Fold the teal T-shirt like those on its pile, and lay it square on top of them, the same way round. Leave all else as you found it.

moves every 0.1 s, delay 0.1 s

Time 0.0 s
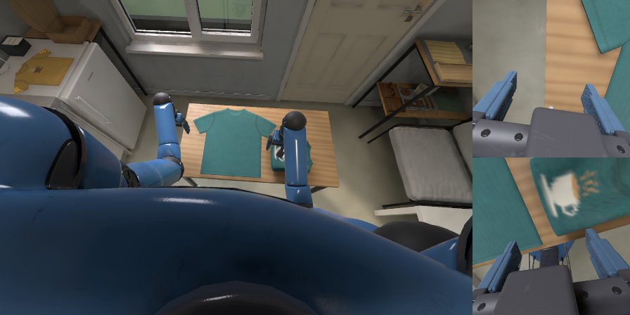C569 R551687332500600500598500479094e555652255 L423709372500600500598500479094e442647294

hold
B501498503
B503493513
B505487525
B508481537
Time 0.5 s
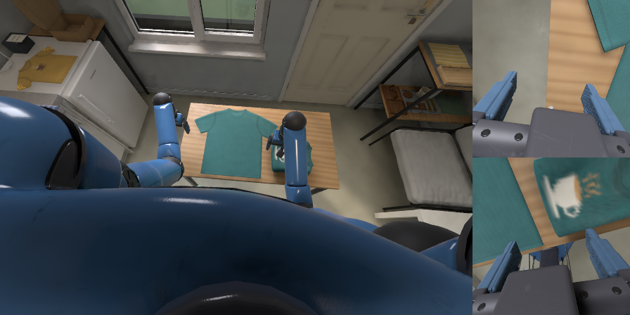C569 R552687332500600500598500479094e556652255 L423709372500600500598500479094e443647295

L502499500 B511475548
B513471557
B514467564
B516464571
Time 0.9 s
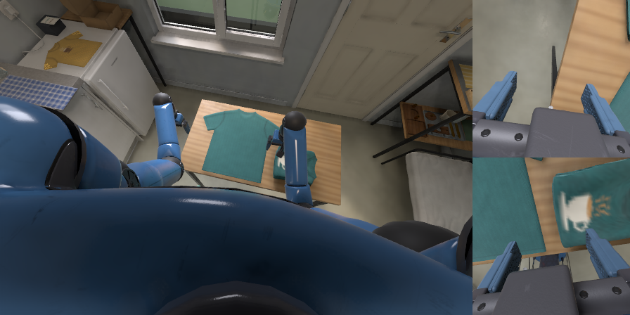C569 R551688332500600500598500479094e554652254 L423709372500600500598500479094e442647296

B518463574
B518462576
B517463574
B517464571
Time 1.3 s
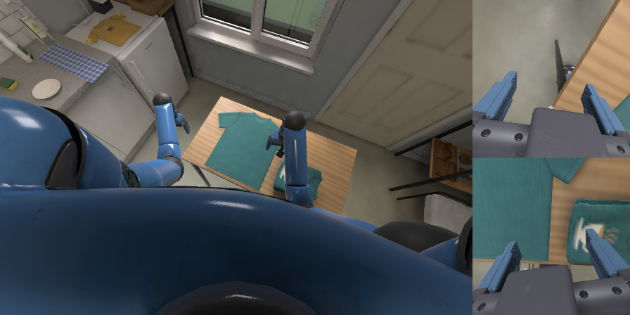C569 R551688332500600500598500479094e554652254 L423709372500600500598500479094e442647296

B516466566
B513470559
B511475550
B509480540
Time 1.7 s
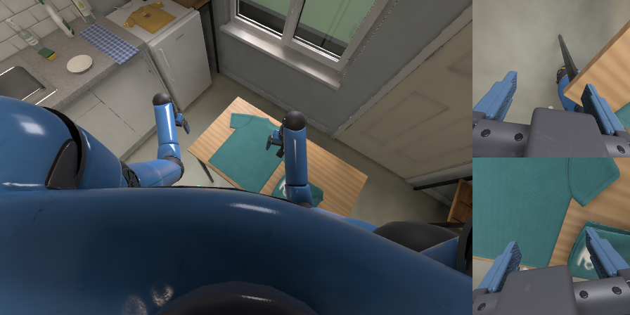C569 R551688332500600500598500479094e555652255 L423709372500600500598500479094e442647294

B506486528
B503493516
hold
hold
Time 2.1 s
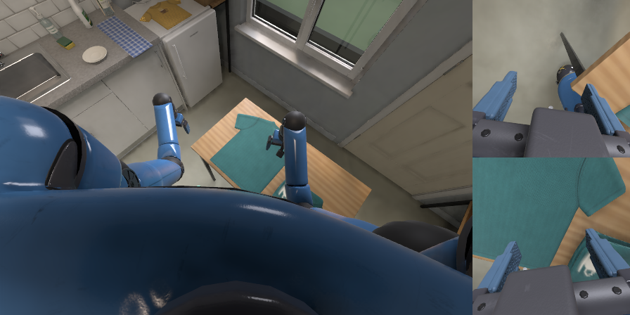C569 R551688332500600500598500479094e555652255 L423709372500600500598500479094e442647294

hold
hold
hold
hold
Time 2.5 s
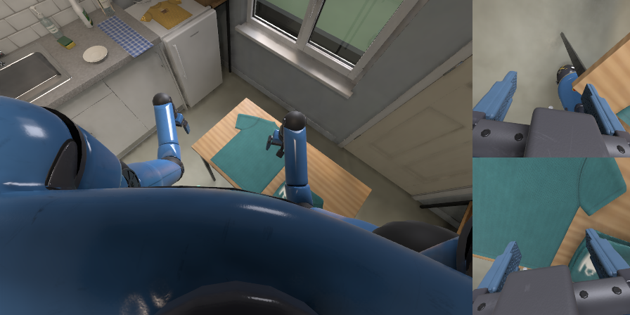C569 R551687332500600500598500479094e556652256 L423709372500600500598500479094e443647294

hold
hold
hold
R502500499500501500500 L506497494500501500500
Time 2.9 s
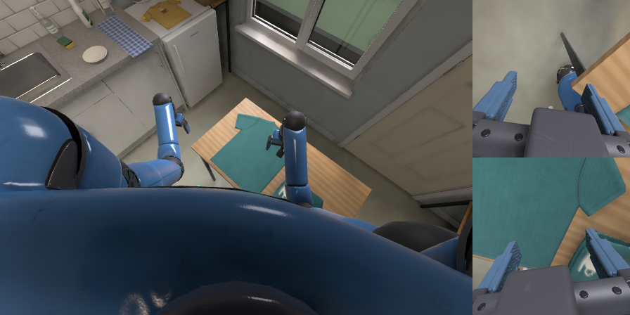C569 R551688332500600500598500479094e555652255 L423709372500600500598500479094e442647294

R506500499500502500496 L514494489500502500495
R508500499501503500500 L519491486501503500500
R509500499501503500493 L522489485501503499492
R509500499500503500500 L524490482500503499500
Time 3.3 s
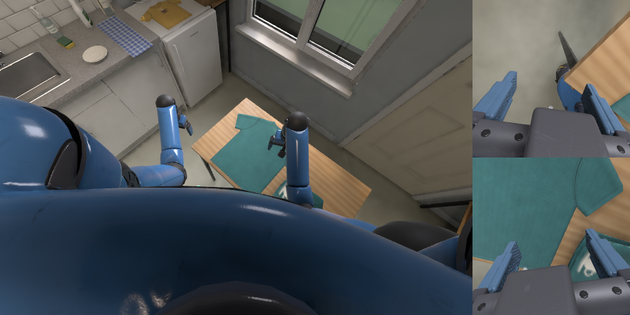C569 R554688332500600501597500475088e556652255 L429706367500600501597500475094e445649289

R510500499500504499496 L525490481500504500494
R511501499500504499500 L527491480500504500500
R511501499501504500497 L529491479500504499496
R511500499501505500500 L531489477501505499500
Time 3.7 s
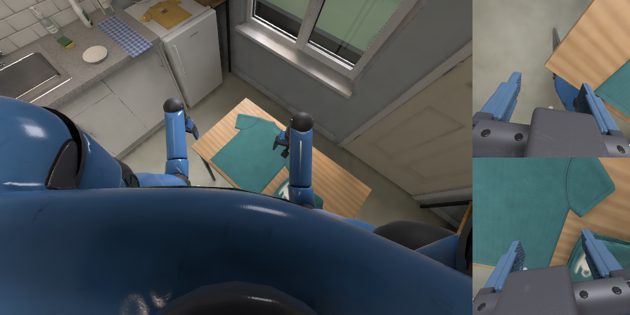C569 R558688331501600501595499470080e557652254 L441702359501600501595500470078e449651280

R512499499501505499495 L533488474501505499496
R513500499501505499500 L534488472500505499500
R514500498500505500496 L533488472500505499496
R514500499500505500500 L533489472501505499500
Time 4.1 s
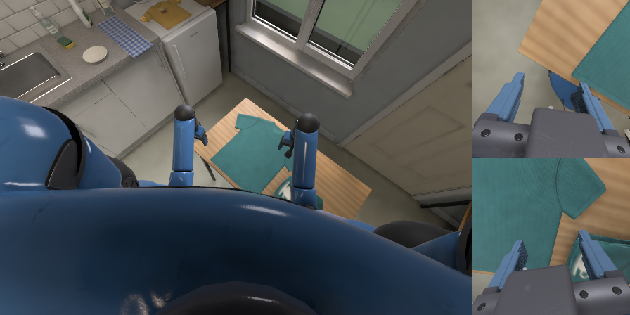C569 R564688331501600502593499463071e557652253 L455697347502600503593499463070e451653269

R514499500501506499496 L534491472501506499495
R513499499501506499500 L536493470500506499500
R514500499501505500496 L537494469500505499495
R514500499501505500500 L537495470500505499500
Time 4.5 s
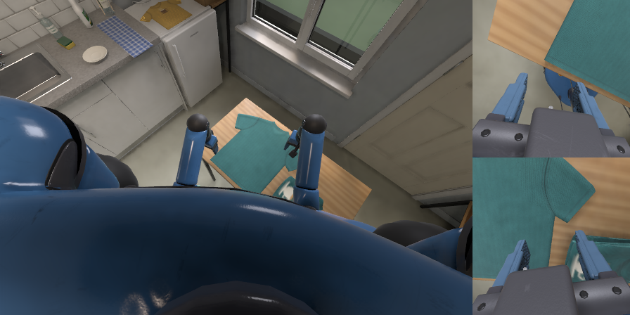C569 R570688330502600503589499455063e558652253 L471693334502600504589500455060e450654258

R514500499500506499495 L537496470500506499496
R514500499500506499500 L536496470500506499500
R514500498501505500497 L535496470500505499495
R513500498501505500500 L535496471500505499500
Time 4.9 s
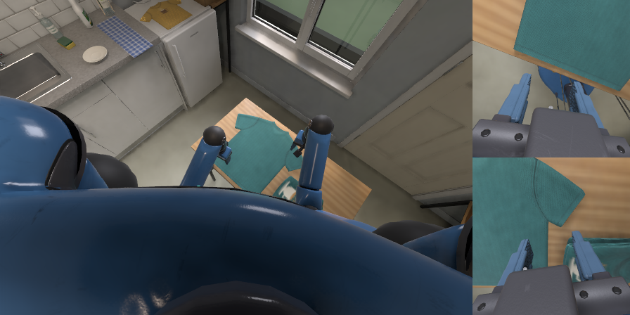C569 R575688330503600503586499448058e559652253 L485691323503600504586500448057e446653252

R514500498501505499496 L534497471500505499496
R513500498500505499500 L533498471500505499500
R512500498500505499496 L532498471500505499497
R512500500501505500500 L531499472500505499500
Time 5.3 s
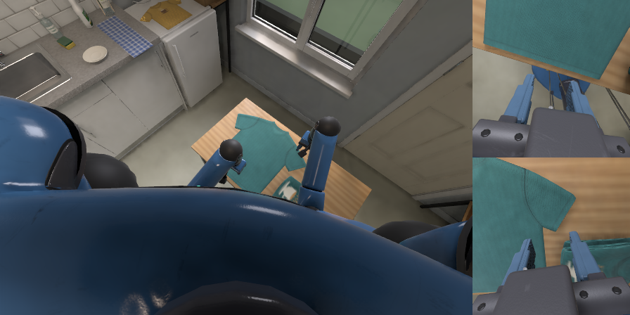C569 R582688329504600504581499441047e560652253 L501689308504600505581500441044e443653252

R512500500501505500497 L530499474500505500496
R512500499500504499500 L528499476499504500500
R511500499500504499500 L526498478499504499500
R510499499501504500500 L524499479500504499500
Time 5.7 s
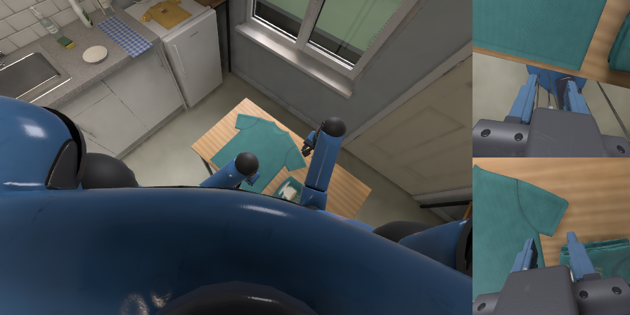C569 R587688329504600504577499436044e561652253 L512689298504600505577500436041e444653256

R508499499501503500496 L521500480500503500495
R507500499500502500500 L519500483500503500500
R506500500500502500500 L516500487
L509500492499501499500
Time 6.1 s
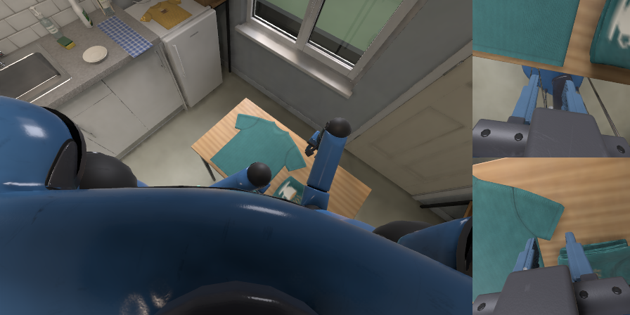C569 R591688329505600505574500432040e562652253 L522689288504600506573501432036e447654259

hold
hold
hold
hold
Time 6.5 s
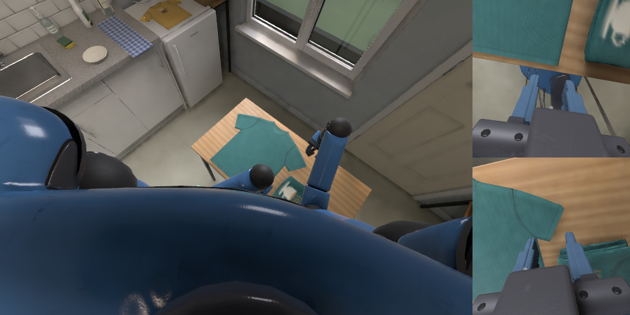C569 R591688329505600505573500432040e562652253 L524689287505600505573500432036e448654259

hold
R501501499 L500501500
R501506500e500507500 L500506500e501507500
R500514500e500515500 L500514500e501515500
R499520500e500520500 L500520500e501520500
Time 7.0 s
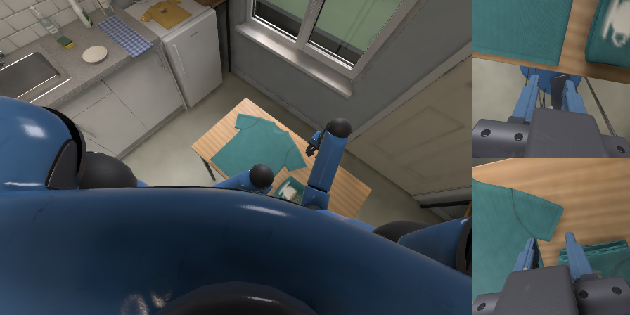C569 R591689329505600505573500432040e562652254 L524689287505600505573499432036e448654259

R500524500e499521499 L500524500e499521500
R500526500e499521499 L500526500e499521500
R500522500e500521499 L500523500e500520500
R500519500e500520500 L500519500e500520500
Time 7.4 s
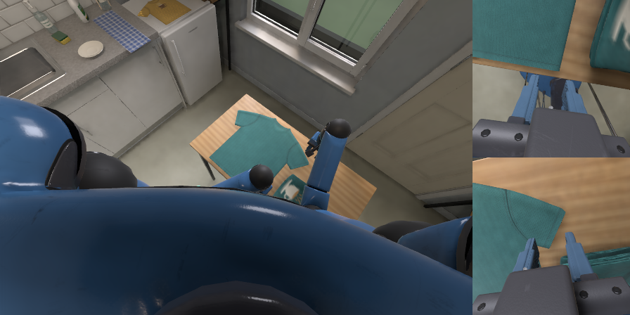C569 R591690328505600505573500432040e562652253 L524690287505600505573499432036e448654259

R500519500e500520500 L500518500e501520500
R500520500e500520500 L500520500e500520500
R500519500e500520500 L500520500e500520500
R500519500e500520500 L500520500e500520500
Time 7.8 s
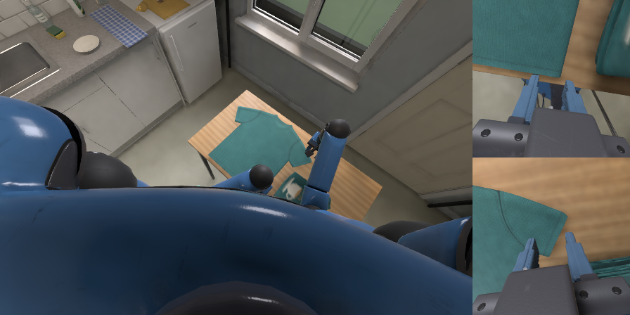C569 R591690329505600505573500432040e562652253 L524690287505600505573499432036e448654259

R500519500e500520500 L500519500e501520500
R500518500e500520500 L500518500e501520500
R500514500e500520501 L500513500e502520501
R500507500e500513501 L500507499e502514501
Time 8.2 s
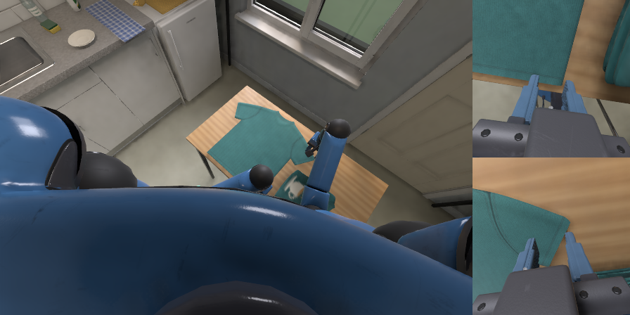C569 R591690328505600505573500432040e562652253 L524690287505600505573499432036e448654259

hold
hold
L499501500
hold
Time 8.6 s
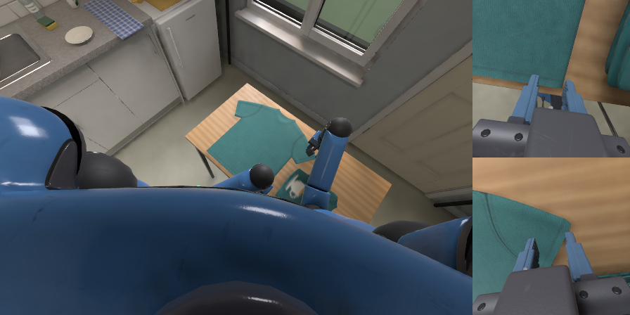C569 R591688328505600505573500432040e562652253 L524688287505600505573499432036e449654259

hold
R500503500 L500502500500500501500
R501507500499501501500 L500505499
R502510500 L500508499499500501500
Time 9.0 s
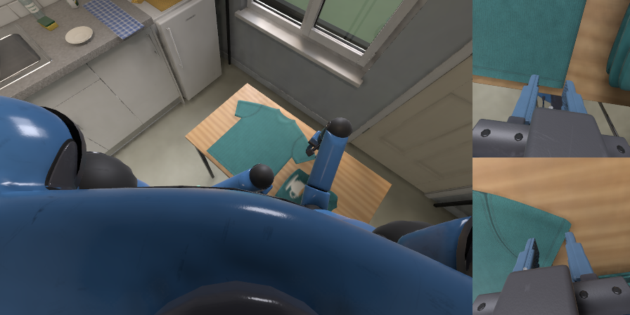C569 R591689329505600505573500432040e562652253 L524689287505600505573500432036e449654259

R502511500498500501500 L500511499498500502500
R501511500498500502500 L500511499498500502500
R501511500498500502500 L500511499498500502500
R501511500498500502500 L500510499498500502500
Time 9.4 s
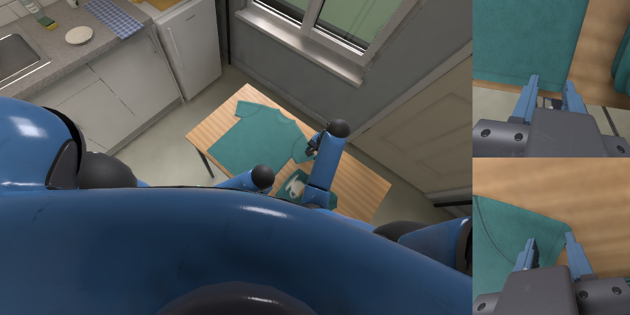C569 R592693329502600502573500431040e563652254 L524693287502600503573500432036e449654259

R500509501 L499509500498500501500
R499507501 L499507500
R499507500 L499507499
R500505499 L500506499
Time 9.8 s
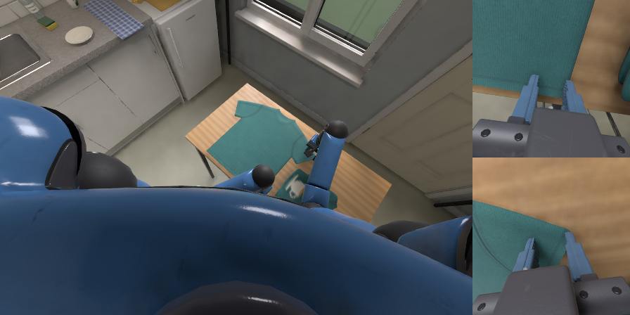C569 R592698329500600500573500431040e563652255 L523697287500600500573500432036e449654259

R500505499 L500504500
R500506500499500501500
hold
hold
